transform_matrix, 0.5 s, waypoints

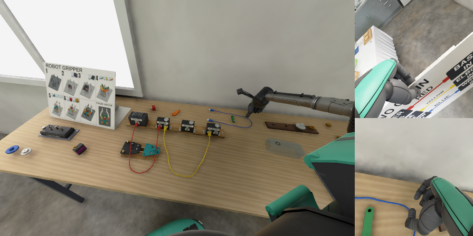R 466 -658 30, -1 0 -100, 51 -86 -1, 11, tips 17 29 107, 17 66 108, 7 43 74, -10 40 66, -21 39 59. L 104 623 380, -7 -14 -99, -45 -88 15, 0, tips 14 -38 125, 17 -51 125, 4 -51 124, -12 -48 122, -27 -53 109. Base. Camera 111 -32 532, 66 -29 -69, -38 -93 3
right matrix: 0.862 0.508 -0.010 0.466 0.508 -0.862 0.004 -0.658 -0.007 -0.009 -1.000 0.030; gripper: 0.011; thumb: 0.017 0.029 0.107; index: 0.017 0.066 0.108; middle: 0.007 0.043 0.074; ring: -0.010 0.040 0.066; little: -0.021 0.039 0.059
left matrix: 0.890 -0.450 -0.068 0.104 -0.455 -0.880 -0.135 0.623 0.001 0.152 -0.988 0.380; gripper: 0.000; thumb: 0.014 -0.038 0.125; index: 0.017 -0.051 0.125; middle: 0.004 -0.051 0.124; ring: -0.012 -0.048 0.122; little: -0.027 -0.053 0.109
base: 0.000 0.000 0.000

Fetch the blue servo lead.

right matrix: 0.845 0.535 -0.005 0.466 0.535 -0.845 0.001 -0.660 -0.004 -0.004 -1.000 -0.009; gripper: 0.012; thumb: 0.017 0.028 0.107; index: 0.017 0.065 0.108; ring: -0.010 0.041 0.065
left matrix: 0.890 -0.450 -0.068 0.104 -0.455 -0.880 -0.135 0.623 0.001 0.151 -0.988 0.381; thumb: 0.018 -0.059 0.117; index: 0.019 -0.036 0.119; middle: 0.004 -0.048 0.124; ring: -0.012 -0.046 0.121
